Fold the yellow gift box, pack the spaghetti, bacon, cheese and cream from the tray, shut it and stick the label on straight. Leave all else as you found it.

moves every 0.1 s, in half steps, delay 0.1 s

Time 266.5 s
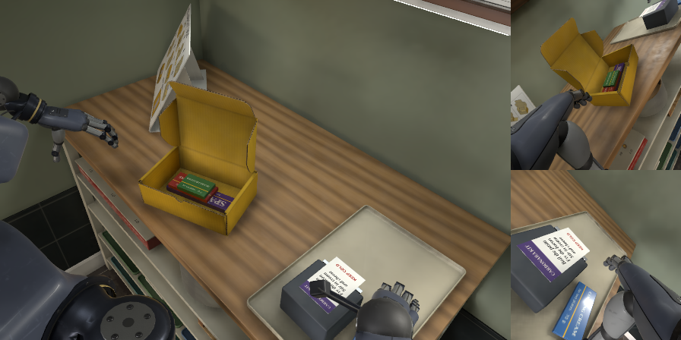C541 R555672337500600500558501582096t515464607i521629608m504630609r487630605l469624585e515616242 L399656444517598505404518477096t515524616i522382616m504381618r488381614l472386595e296621405

R497532497t500504503i500495504m500495504r500495504l501497503
R497538497500502500500t500509507i500491508m500491508r500495504l501497504
R499538497t500506506i500501500m500501500l501497503
R499534497500502500500t500503502i500499500m500500499r500496503l501496504
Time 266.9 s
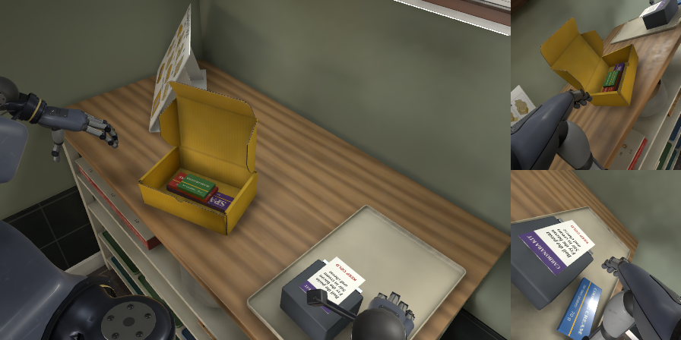C541 R555679337499600500559501581096t515470612i521623613m504623614r487624611l471620589e515616242 L399656443517598505404518477096t515524616i522382616m504381618r488381614l472386595e296621405

R500530500i500495504m500495504r500495504
R499526502t500500499i500495504m500495504r500495504l500496503
R499520502i500495504m500496504l500497503
R500516500i500497502m500496502e504508501
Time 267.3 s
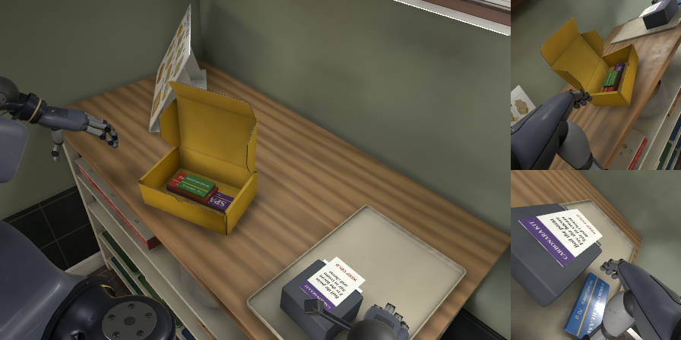C541 R555686337499600500559501581096t515473614i521619617m504620617r487618615l472615594e516616243 L399656443517598505404518477096t515524616i522382616m504381618r488381614l472386595e296621405

Rt500500501m500497502
Rt500501501
R500500500t500503502
Ri500499500m500499500
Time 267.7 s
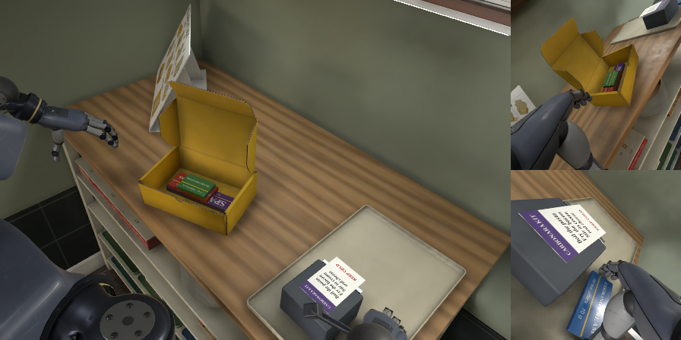C541 R555688337499600500559501581096t515474615i521616619m504616619r487617616l472613596e517617244 L399656443517598505404518477096t515524616i522382616m504381618r488381614l472386595e296620405

Rt500501501i500495503m500496503r500496502l500496503
R500500500t500505503i500496502m500496503
hold
R498502499
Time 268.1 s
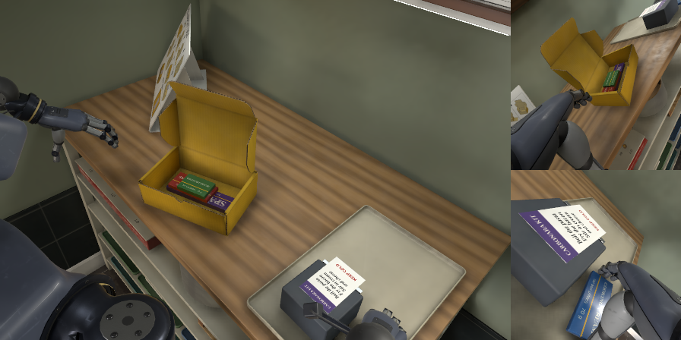C541 R555688337499600500559501581096t515477617i521612621m504613622r487614618l472610598e517617244 L399656444517598505404517477096t515524616i522382616m504381618r488381614l472386595e296620405

Rt500501500i500498501m500498500
R500500500t500506502i500495502m500497501
Rt501500500i501500500m500499500
Rt500503502i500497502m500496502r500496503l500495503
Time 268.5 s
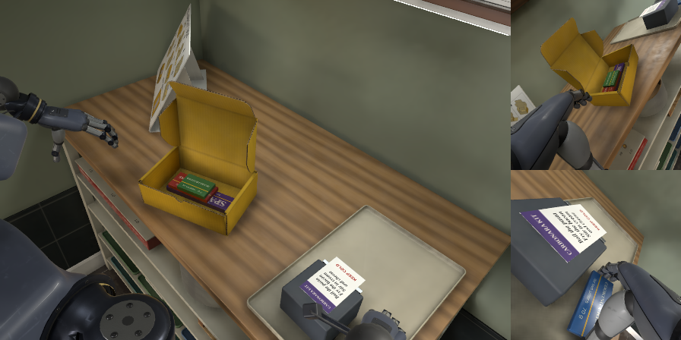C541 R554688337499600500559501581096t515482620i521610622m504611623r487613618l472610599e517617244 L399656444517598505404518477096t515524616i522382616m504381618r488381614l472386595e296620405

Rt500502502m500496502
Ri500496502m500496502r500495503l500496503
Ri500499500m500495501r500493501l500498502
Rt500499499m500495501r500493501
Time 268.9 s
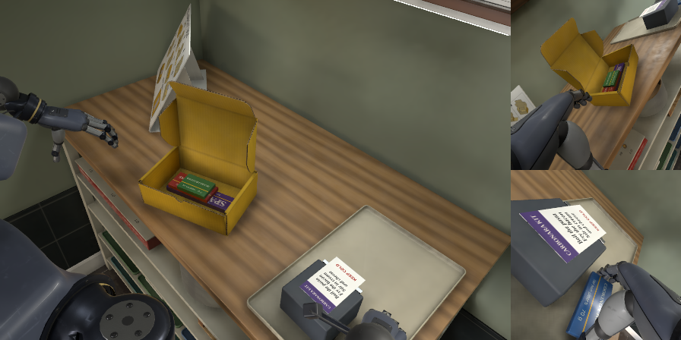C541 R555688337500600500559500581096t515484621i521608623m504608624r488609621l472605601e517617244 L399656444517598505404518477096t515524616i522382616m504381618r488381614l472386595e296620405

Rr500501500l500497502
Ri500501500r500502500
Rl500497502
Rl500497502
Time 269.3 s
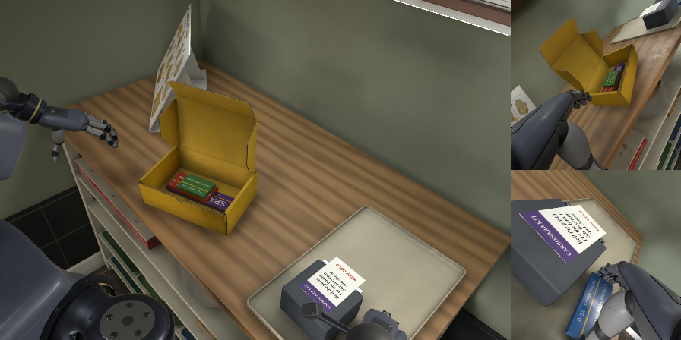C541 R555688337500600500559500581096t515482620i521608623m504606625r487607621l472602603e517617244 L399656444517598505404518477096t515524616i522382616m504381618r488381614l472386595e296620405

R500500500t500505502i500497501m500500501l500501500
R500498500t500512504i500494502m500498501r500499500
R500496500t500518504i500491502m500496500r500498501
Rm500495500
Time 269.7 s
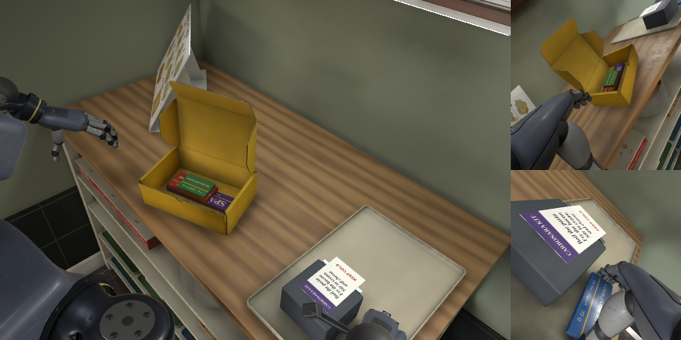C541 R554688337500600500559500581096t515484621i521607623m504607625r487607621l472601604e517617244 L399656443517598505404518477096t515524616i522382616m504381618r488381614l472386595e296620405

Rt500516503i500490503m500493501l500499501
Ri500488504m500491502r500495501
Rt498513502m500490502
hold
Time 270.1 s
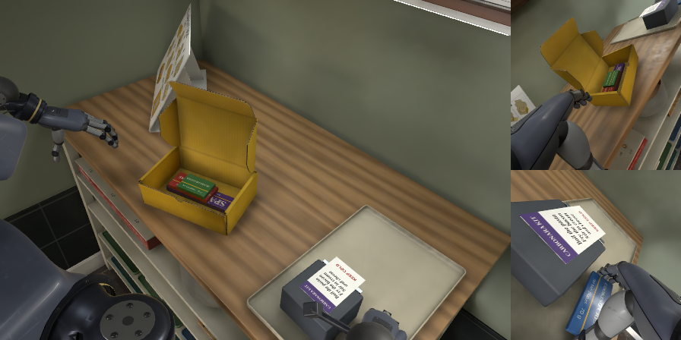C541 R555687337499600499559501581096t516488623i521608623m504608625r487608621l472601604e517617244 L399656444517598505404517477096t515524616i522382616m504381618r488381614l472386595e296620405

hold
R501492498
R501478498
R501464498
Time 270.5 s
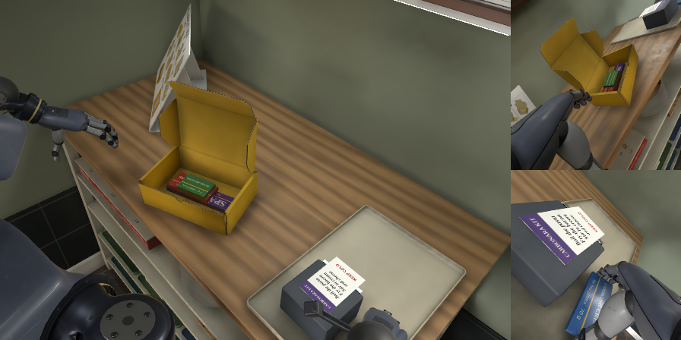C541 R555686336499600499559501580096t516488623i521608623m504607625r487607621l472600605e517616244 L399656444517598505404517477096t515524616i522382616m504381618r488381614l472386595e296620405

R500456500
R500450500
R502448501t497513502r501497501
R501450503e495506496
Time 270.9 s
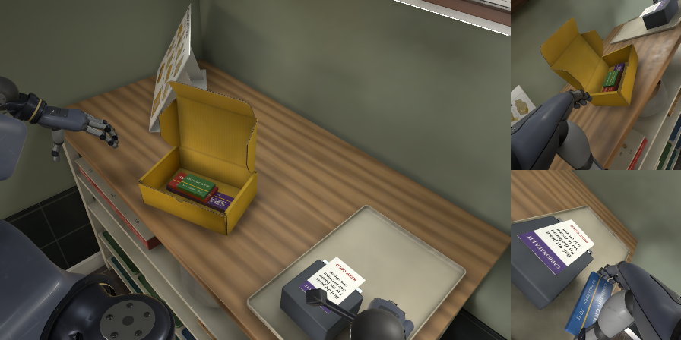C541 R555676336499600500559501580096t516488623i521608623m504607625r487607621l472600605e515615242 L399656444517598505404517477096t515524616i522382616m504381618r488381614l472386595e296620405

R498450506
R494450510
R490452515t496512502r500496501
R487458521
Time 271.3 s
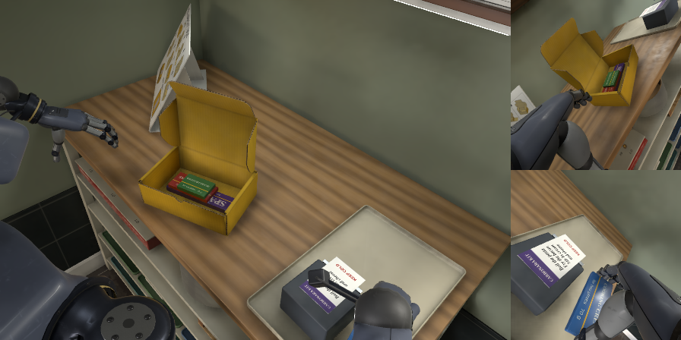C541 R554665338500600500559501580096t516488623i521608623m504607625r488607621l472600605e514616242 L399656443517598505404518477096t515524616i522382616m504381618r488381614l472386595e296621405

R487466523
R481476527
R475484531
R469490539t499513502m501492501
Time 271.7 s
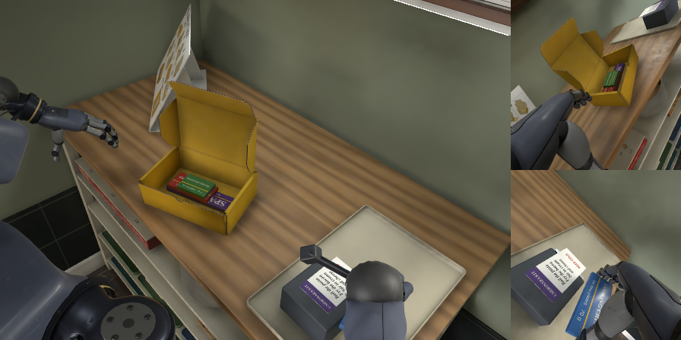C541 R550659343499600500559501580096t514487622i521607624m504607625r487607621l472600605e518616245 L399656443517598505404517477096t515524616i522382616m504381618r488381614l472386595e296621405

R465492549
R458494556
R451494562
R445496566t501516503i499488502m499490500l500499500
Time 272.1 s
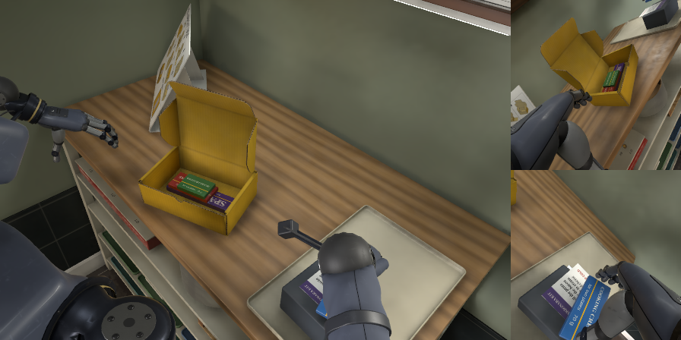C541 R542657354500600499559501580089t513496624i521599626m505601626r488605622l472600605e526617253 L399656443517598505404517477096t515524616i522382616m504381618r488381614l472386595e296621405

R445496568t502516502i500490500m499491499r500499500l500493503
R505500493t502502500i500502499m499499500r500498499l500497502
R529502464t501495499i500502499m500495500r500497499l500495502
Rt500495499i500501499m500495500r500496500l500495501
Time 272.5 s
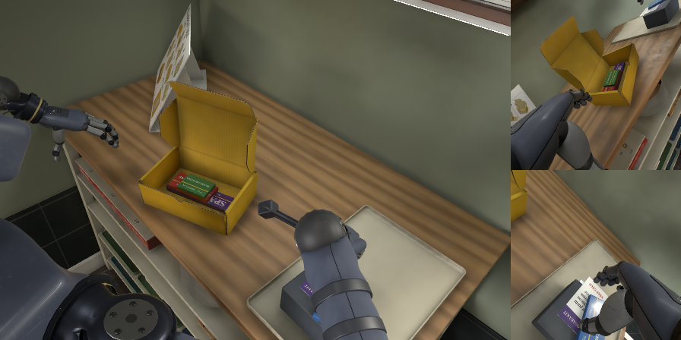C541 R538657360500600499560501580071t515507626i521593626m504594626r488602622l473594607e533619262 L400657444517598504404517477096t515524616i522382616m504381618r488381614l472386595e296621405

Rt500500499i500498499m500496499r500495500l500497501
Ri500497500m500495500r500495500l500493501
Rt500503500i500496500m500495500r500495500l499494500
Rt500504500i500495500m500495500r500495500
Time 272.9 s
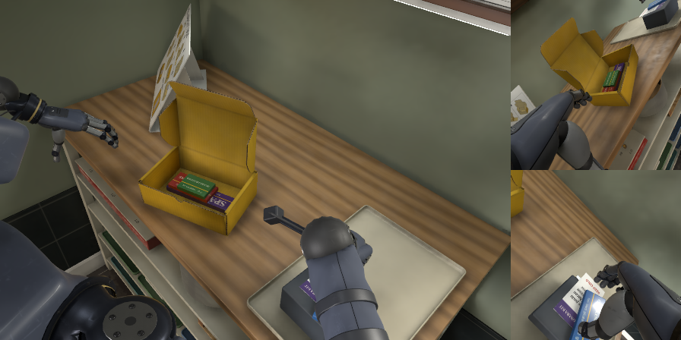C541 R538657360499600499559501581069t515505624i521591626m504588625r488596621l473586609e531618259 L399656444517598504404517477096t515524616i522382616m504381618r488381614l472386595e296621405

Rt500504500m500495500r500495500l500496500
Rt500503500i500496500m500495500r500495500l500494500
Rt500504500i500495500m500495500r500495500l500494500
Rt500504500m500495500r500495500l500495500
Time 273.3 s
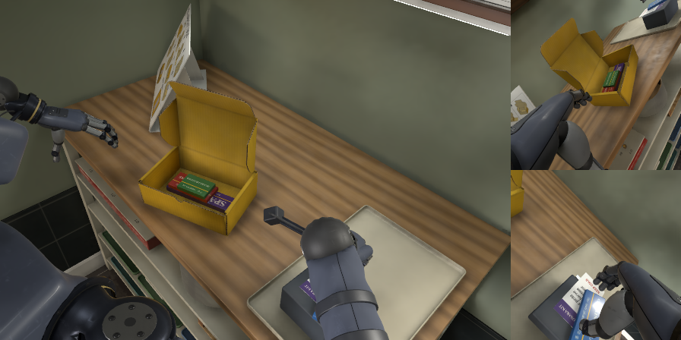C541 R538657359499600500559501581059t515509625i521585625m504581625r488590622l473579609e531618259 L399656443517598505404518477096t515524616i522382616m504381618r488381614l472386595e296621405

Rt500504500i500495500m500495500r500495500l500494500
Rt500504500i500495500m500495500r500495500l500494500
Rt500504500i500495500m500495500r500495500l500495500
Rt500504500i500495500m500495500r500495500l500495500
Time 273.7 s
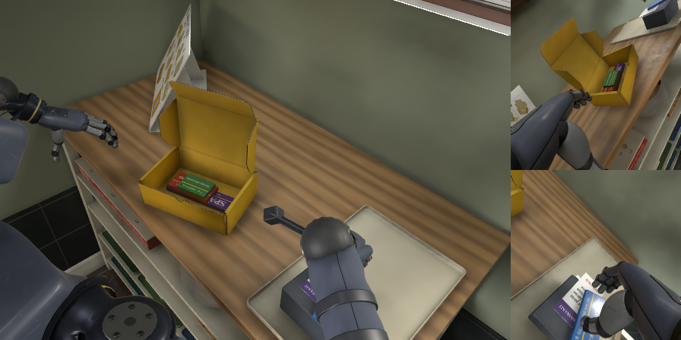C541 R538657359499600500559501581048t515514625i521579625m504575625r488584622l472572609e531618259 L399656443517598505404518477096t515524616i522382616m504381618r488381614l472386595e296621405

Rt500504500i500495500m500495500r500495500l500495500
Rt500505500i500495500m500495500r500495500l500495500
Rt500505500i500495500m500495500r500495500l500495500
Rt500505500i500495500m500495500r500495500l500495500
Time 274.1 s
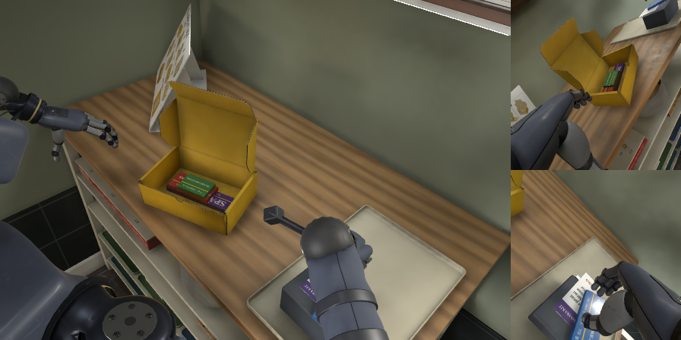C541 R538657359499600500559501581036t515519625i521573625m504568625r488577622l472566609e531618259 L399656444517598505404517477096t515524616i522382616m504381618r488381614l472386595e296621405

Rt500505500i500495500m500495500r500495500l500495500
Rt500505500i500494500m500495500r500495500l500495500
Rt500505500i500494500m500495500r500495500l500495500
Rt500505500i500494500m500495500r500495500l500495500
